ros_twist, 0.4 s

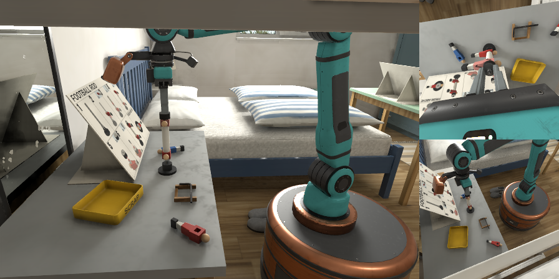R 672 282 211, -1 0 -100, -30 95 0, 19. Camera 451 1026 414, 11 -92 -37, -99 -12 2

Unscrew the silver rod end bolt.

twist: {linear: {x: -0.001, y: -0.001, z: -0.001}, angular: {x: -0.01, y: 0.00, z: -2.07}}
gripper: {position: 0.019}
